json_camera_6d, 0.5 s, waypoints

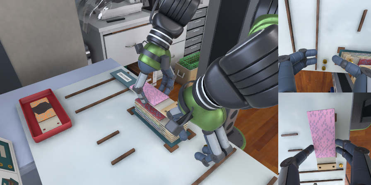R 43 5 549, 4 80 60, 80 -38 46, 53, tips 0 -35 145, 12 35 146, -12 35 146. L 112 116 410, 3 80 60, -59 -47 66, 34, tips 0 26 129, 12 -25 131, -12 -25 131. Base. Camera 446, -3 -80 -60
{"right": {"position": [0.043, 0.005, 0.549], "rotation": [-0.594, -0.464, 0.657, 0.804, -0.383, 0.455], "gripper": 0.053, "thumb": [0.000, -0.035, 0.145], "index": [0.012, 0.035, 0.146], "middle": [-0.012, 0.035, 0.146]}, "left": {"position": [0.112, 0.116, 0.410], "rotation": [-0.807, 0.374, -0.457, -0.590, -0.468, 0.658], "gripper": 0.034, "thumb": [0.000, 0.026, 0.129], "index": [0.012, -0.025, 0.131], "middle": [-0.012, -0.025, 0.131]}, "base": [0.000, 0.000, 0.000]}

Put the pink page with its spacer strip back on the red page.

{"right": {"position": [0.058, 0.018, 0.541], "rotation": [-0.594, -0.462, 0.659, 0.804, -0.383, 0.455], "gripper": 0.038, "thumb": [0.000, -0.029, 0.144], "index": [0.012, 0.030, 0.145], "middle": [-0.012, 0.030, 0.146]}, "left": {"position": [0.112, 0.116, 0.410], "rotation": [-0.807, 0.374, -0.457, -0.590, -0.467, 0.658], "gripper": 0.034, "thumb": [0.000, 0.027, 0.130], "index": [0.012, -0.025, 0.131], "middle": [-0.012, -0.025, 0.131]}, "base": [0.000, 0.000, 0.000]}
